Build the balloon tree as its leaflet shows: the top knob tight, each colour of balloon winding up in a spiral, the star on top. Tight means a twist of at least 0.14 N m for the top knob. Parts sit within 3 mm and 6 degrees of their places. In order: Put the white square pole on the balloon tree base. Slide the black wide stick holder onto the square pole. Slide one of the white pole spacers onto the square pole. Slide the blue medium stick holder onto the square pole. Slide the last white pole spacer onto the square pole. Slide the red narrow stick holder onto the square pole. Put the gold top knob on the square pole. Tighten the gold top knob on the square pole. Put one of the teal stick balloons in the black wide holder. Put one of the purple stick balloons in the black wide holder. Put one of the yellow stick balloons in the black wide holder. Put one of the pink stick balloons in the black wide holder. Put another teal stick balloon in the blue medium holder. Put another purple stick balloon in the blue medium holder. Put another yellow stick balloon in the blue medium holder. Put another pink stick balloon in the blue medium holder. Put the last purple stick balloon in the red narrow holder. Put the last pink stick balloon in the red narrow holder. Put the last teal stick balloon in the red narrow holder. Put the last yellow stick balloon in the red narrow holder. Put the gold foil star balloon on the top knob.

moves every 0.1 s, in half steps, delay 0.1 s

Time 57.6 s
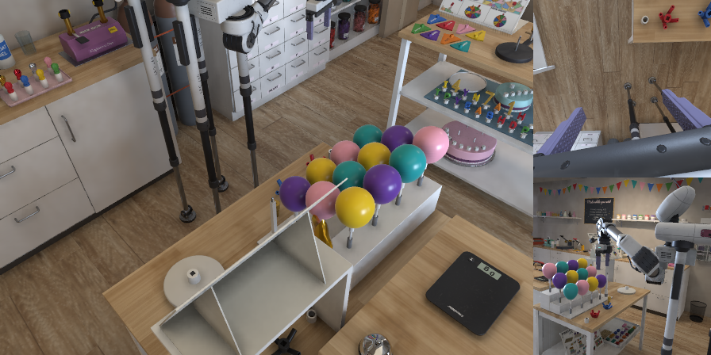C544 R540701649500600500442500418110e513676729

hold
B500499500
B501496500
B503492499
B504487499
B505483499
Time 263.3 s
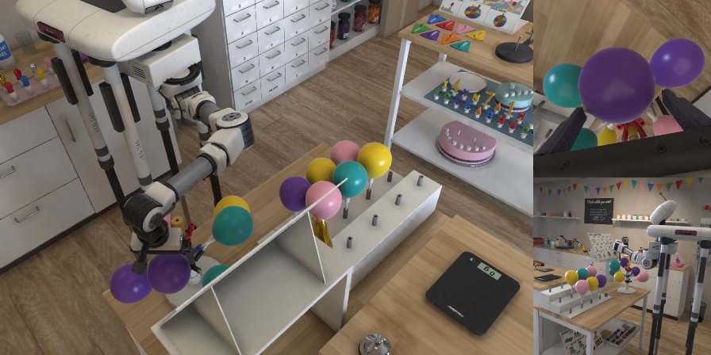C544 R430730416500598518400499502110e472686485

R524436511498490496500
R545452533496480492500
R566472552496472488500
R576484559495466487500
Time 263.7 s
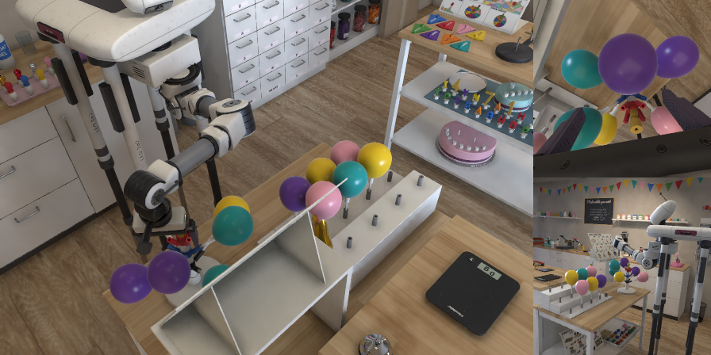C544 R436718420502599516400503492110e473678488

R581488562495464487500
R582488565495464487500
R582486565496464485500e555482576
R582486565496464485500
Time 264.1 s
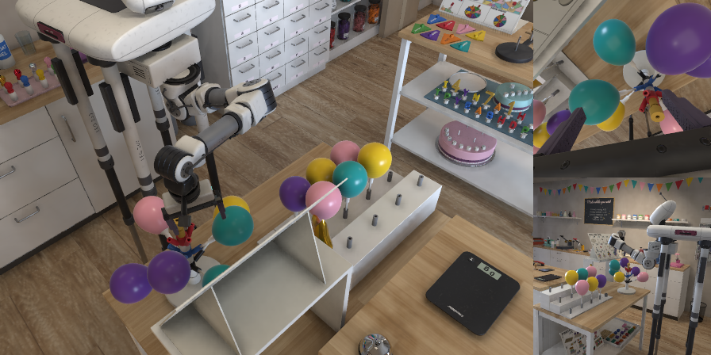C544 R453715434508599513407512466110e487673504

R583490566495464487500
R585490564495464487500
R586492565495464487500
R587494564495464487500
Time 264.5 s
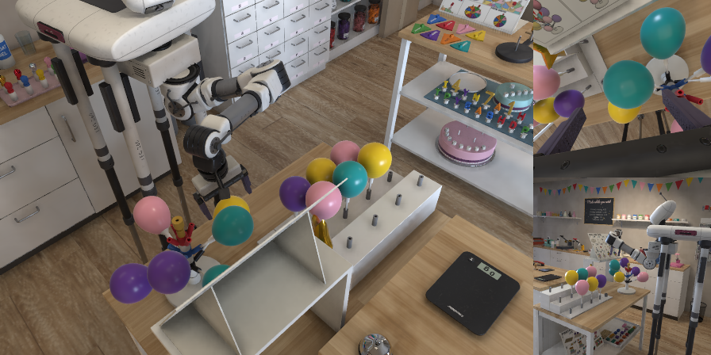C544 R470713447515598512420519443110e496669520

R589498565493466486500
R589502565492466487500
R591504566492466487500
R593504565492468487500
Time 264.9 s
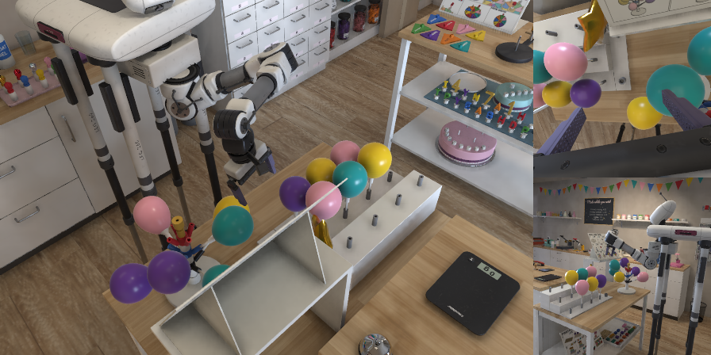C544 R489713461521597510439521423110e502667539

R595506567491468489500
R595508567491468489500
R594510568492468490500e500498579
R594512568492468490500
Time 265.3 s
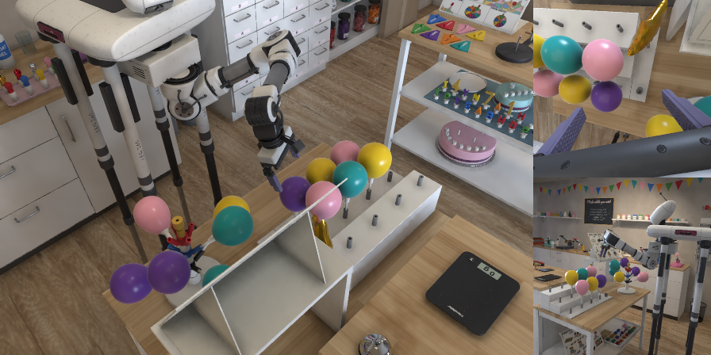C544 R509714476527596509461520410110e504667557

R594514568491470489500
R592516567491472489500e505528568
R590518568490472491500e505534564
R590522568491472492500
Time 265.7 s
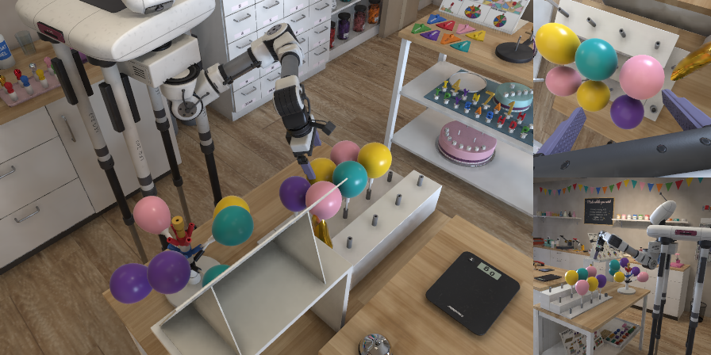C544 R528717490532594509482516403110e504669572

R590522570491474492500
R590524570490476491500
R591526569490476491500
R590528568491474492500
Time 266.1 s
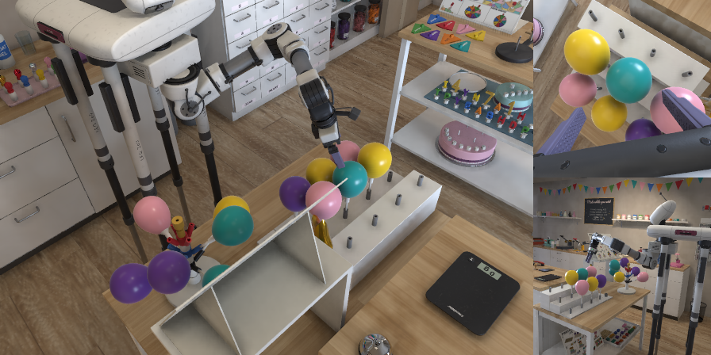C544 R547722505535593509502509400110e504675585

R590528568491474492500
R586528565488476492500
R572540551492484494500
R554548531496490495500
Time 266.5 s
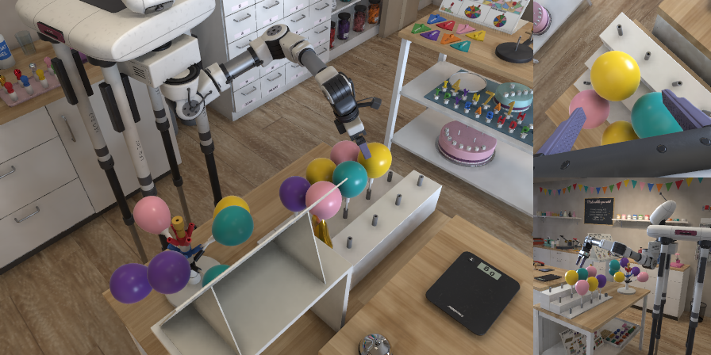C544 R565728519539592509520501402110e502680593

R528536512
hold
hold
hold
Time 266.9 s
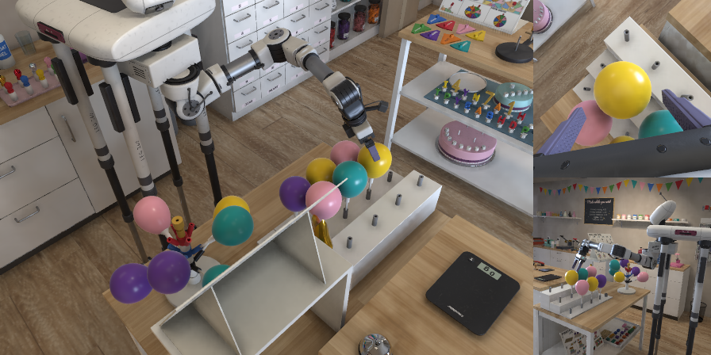C544 R570734521540591509523500403110e503684595

hold
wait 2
R501500496 B499502500
R501500491 B497503500
R501500488 B496505500
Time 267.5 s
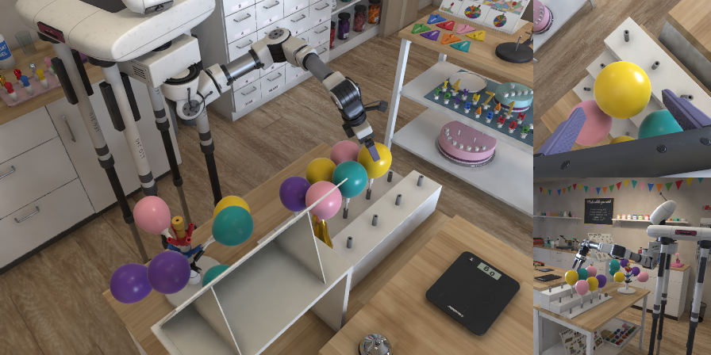C544 R570734521540591509523500403110e503684595

R500500486 B494506500
R501500481 B493507499
R503500478 B492508499
R501498474 B492510499
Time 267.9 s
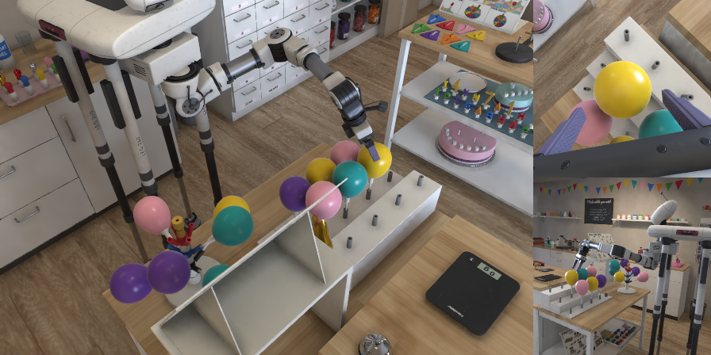C544 R570734521540591509523500403110e504684595

R502500472 B491511500
R503500473 B490512500
R503500471 B489512500
R502500468500498500500 B489512499
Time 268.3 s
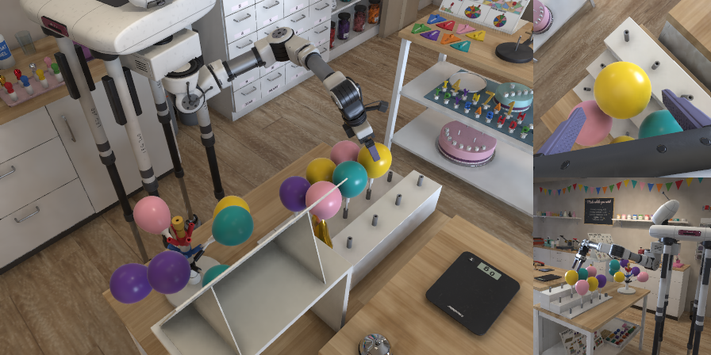C544 R570734521540591509522500403110e506684596

R502500468 B489512499
R502500468 B489512499
R503500471 B489512499
R500500471 B490512499
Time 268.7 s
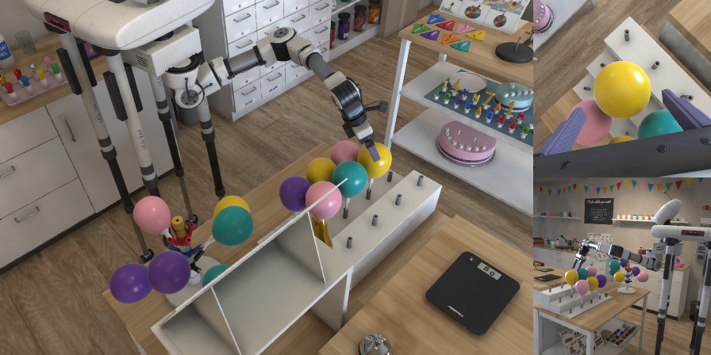C544 R570734521540591509523500403110e507684596

R502500472 B491511500
R503500473 B491510500
R501500477 B492509500
R499500480 B493508499
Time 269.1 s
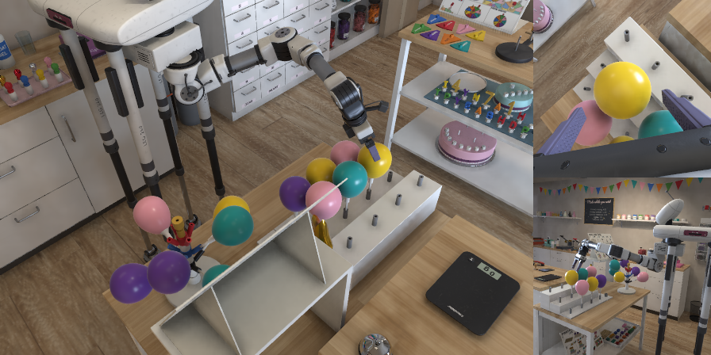C544 R570734521540591509523500403110e508684597

R501500484 B494507499
R502502487 B495505500
R501500491 B497503500
B499502500
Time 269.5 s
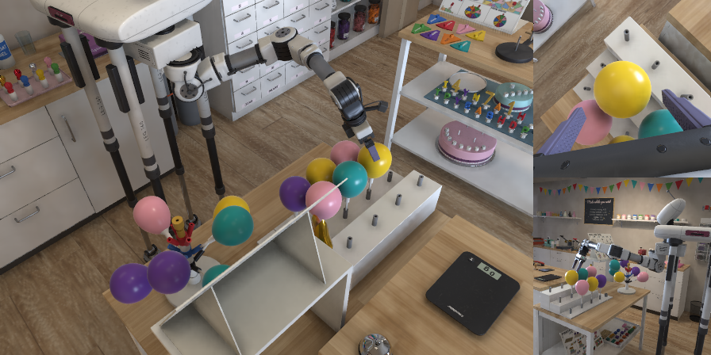C544 R570734521540591509523500403110e509684597

hold
hold
hold
hold
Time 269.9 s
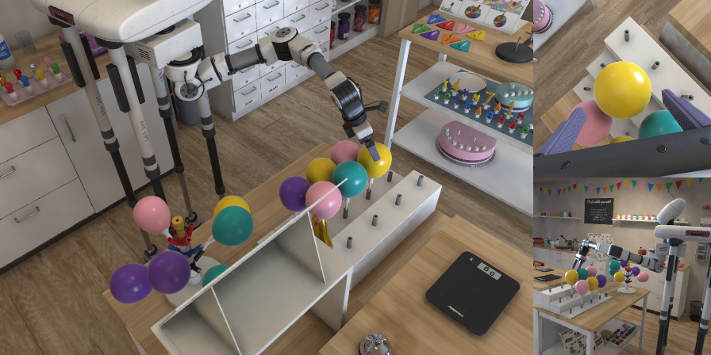C544 R570734521540591509523500403110e509684598

R509520501
R515542503
R518548502
R518538502
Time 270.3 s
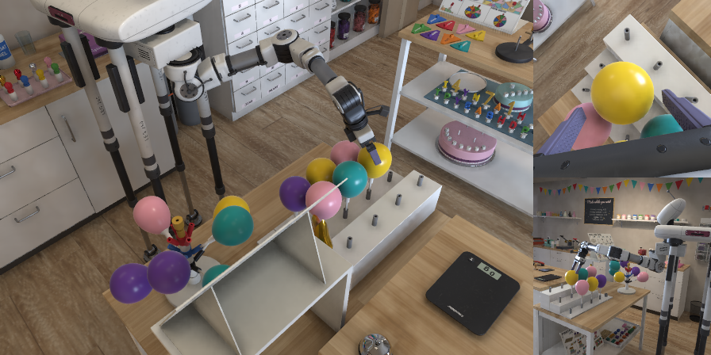C544 R572740522540591509523500403110e510687597

R517536504
R515534503
R515534503
R514532504
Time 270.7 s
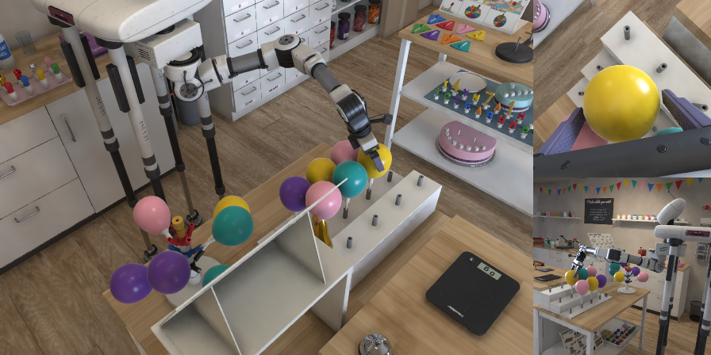C544 R576747522540591509523500403110e511691597

R512526503
R509520501
R504512501
hold
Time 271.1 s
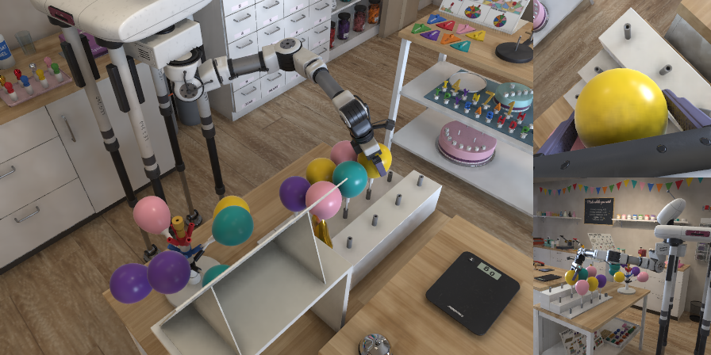C544 R578752523540591509523500403110e511694596

R502500501
R502500501500500500494
hold
hold
hold
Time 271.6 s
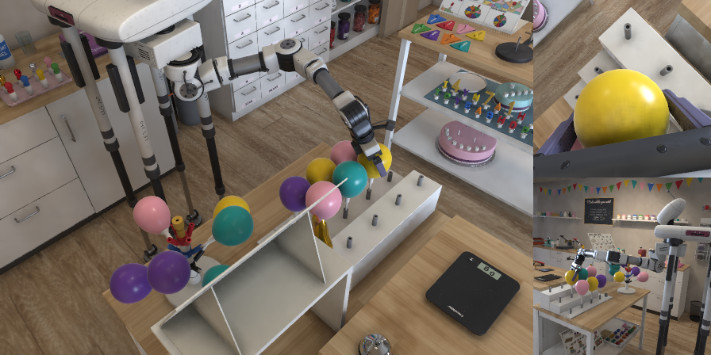C544 R578752523540591509523500403110e511694596

R500500500500500500494
hold
R500486500
R500460500
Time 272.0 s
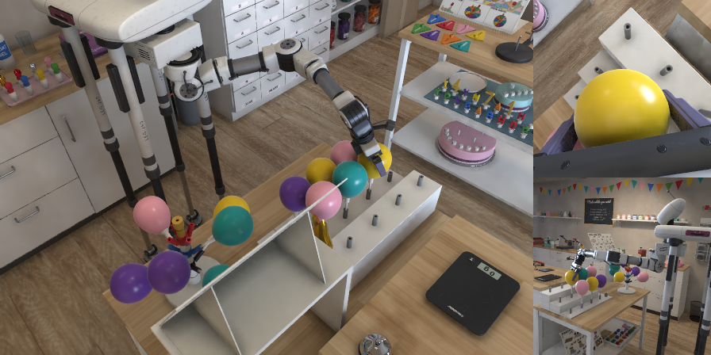C544 R578752523540591509523500403105e511694596

R500440500
R500434500
R500448500
R500474500
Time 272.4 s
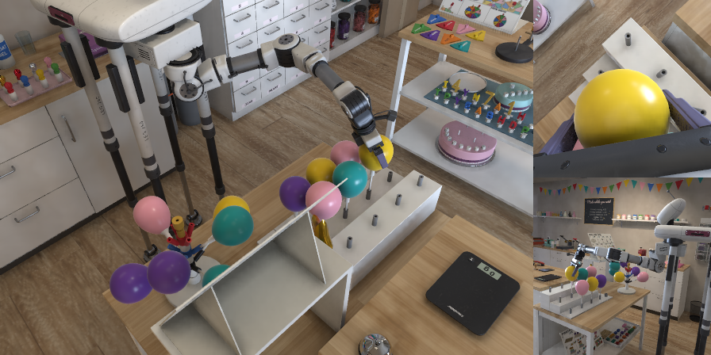C544 R578742523540591509523500403105e510689596

hold
hold
R498468506498498499500
R489434512497496498500
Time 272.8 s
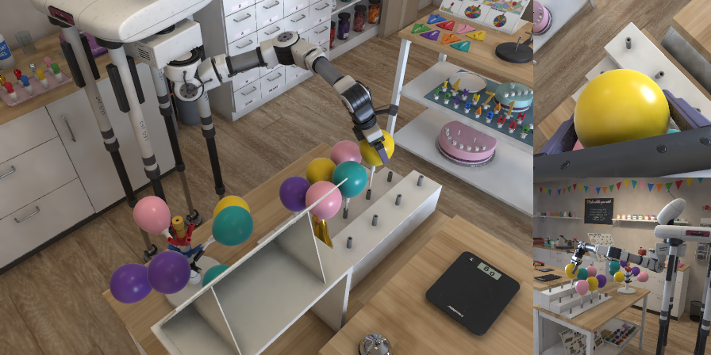C544 R578739523540591509523500403105e510687596

R460420517494492494500
R430426516493488493500
R415428516491486492500e474458550
R411428515490486493500e480476544
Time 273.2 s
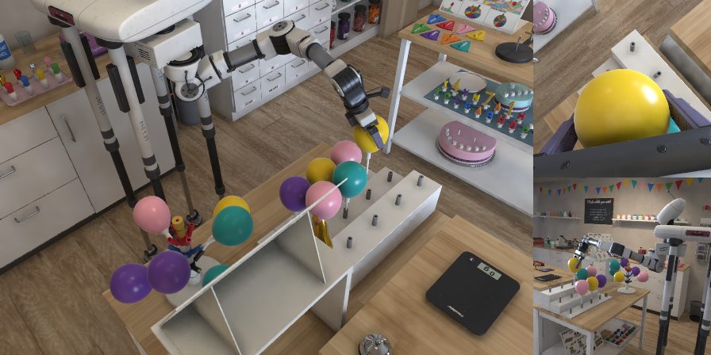C544 R571724525543590508528495404105e506679602

R409430514490484493500e486490539
R409432514491484496500e483482532
R408438516491484496500e477472531
R404446518489484498500
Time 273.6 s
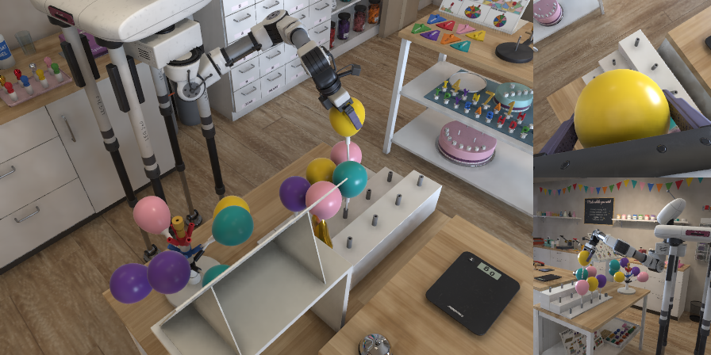C544 R552709528547588506537486408105e502674611

R400456520490482501500
R397464521488482504500
R395474521487480506500
R392482522486480507500
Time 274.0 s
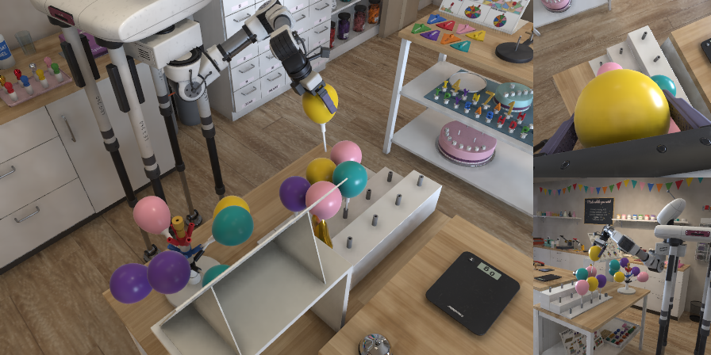C544 R531700532547588504548479415105e497668617

R386488523484480509500
R385492522485480512500
R385498517485478512500
R388504510484478513500
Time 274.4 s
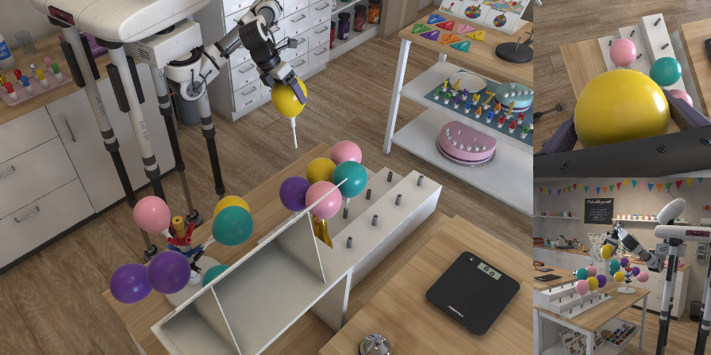C544 R508696537542591501560472425105e492666623

R390510499483476515500e494490498
R394516490483476518500e517508478
R398524476483476518500e523506465
R403532465482476519500
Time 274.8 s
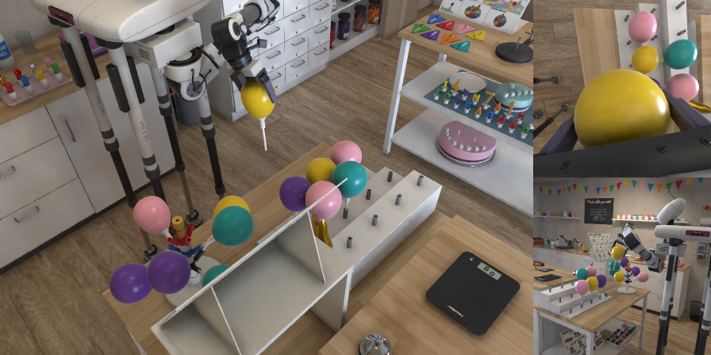C544 R485698537534594496574470440105e491664623

R406538454481476521500e519494450
R408542444480474523500e544520423
R410548433479474524500e559544397
R412550427481474526500e553544391
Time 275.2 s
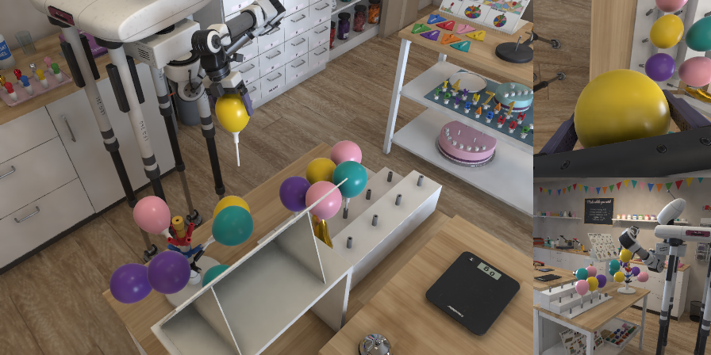C544 R465705528523597489587475458105e497664612

R413550425481474526500e541542391
R412548427479474524500e531542391
R414548426477474523500e522540395
R417548426480476523500e507520406
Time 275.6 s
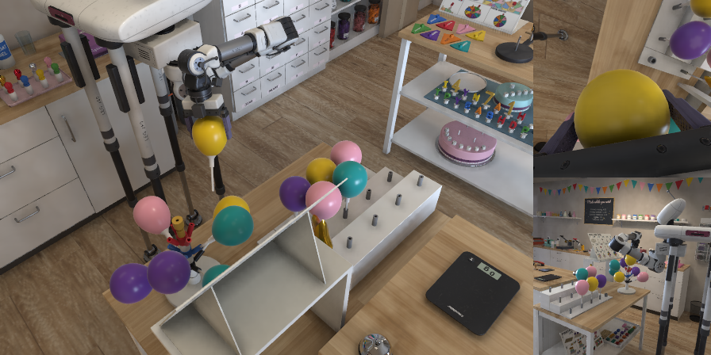C544 R447716513509597478597486479105e505673588

R430548432482480519500
R446546440485484516500e498520434
R467546452491490511500e508542441
R487544462e506542451
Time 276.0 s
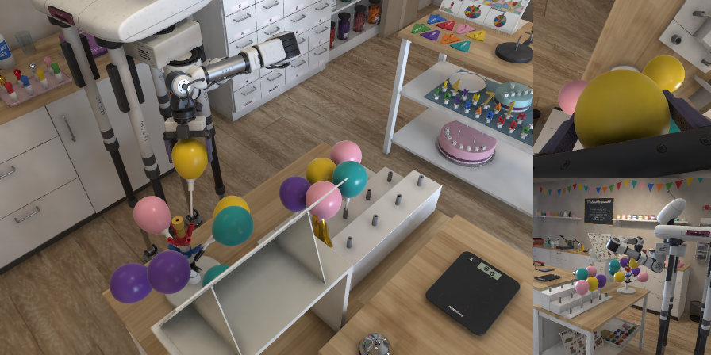C544 R433726499501595467600498495105e506676571

R497528479
R500510493
hold
hold
